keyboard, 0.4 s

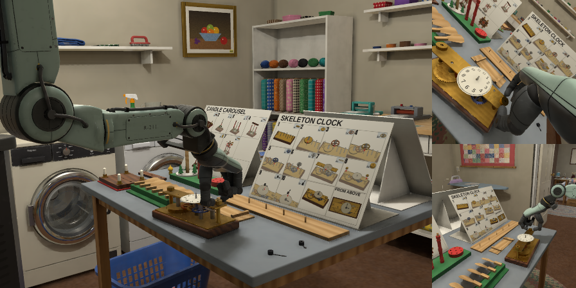R -2 341 1103, 0 100 -1, 64 1 77, 15, tips 22 32 129, 23 80 130, 8 52 89, -13 48 80. Base. Camera 415, 0 16 99, 100 3 0

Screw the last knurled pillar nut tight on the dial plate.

> d1 w2 q20
